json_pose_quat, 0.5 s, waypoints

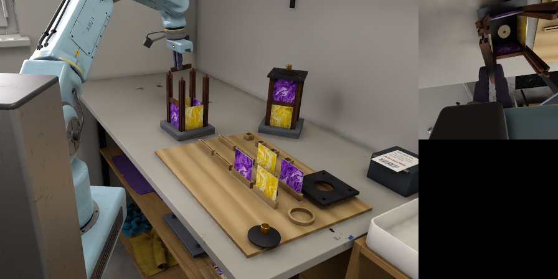R 700 -167 222, 5 -7 -100, -83 -56 0, 9. Base. Camera -494 -298 504, 91 1 -42, 3 -100 3
{"arm": {"position": [0.700, -0.167, 0.222], "rotation": [0.020, 0.881, -0.471, 0.039], "gripper": 0.009}, "base": [0.000, 0.000, 0.000]}

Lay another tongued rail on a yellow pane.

{"arm": {"position": [0.699, -0.166, 0.213], "gripper": 0.000}}
